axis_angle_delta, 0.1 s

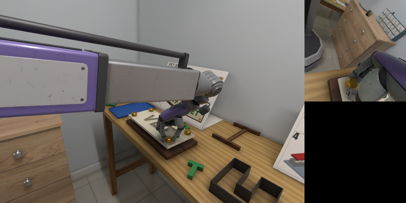R 658 32 69, 0 0 -100, -65 76 0, 18, tips 15 31 122, 24 64 123, 5 63 122, -8 30 73, -17 31 64. Base. Camera 306 -305 391, 59 73 -36, 78 -62 2

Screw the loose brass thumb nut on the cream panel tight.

position: 0.0 0.0 0.1; rotation: 0.00 0.00 -1.00 15.0; gripper: 0.2; thumb: 0.1 1.4 -0.5; index: -0.2 -1.0 -0.3; middle: 0.0 -0.6 -0.2; ring: 0.0 -0.1 -0.4; little: 0.1 -0.1 -0.4
base: 0.0 0.0 0.0
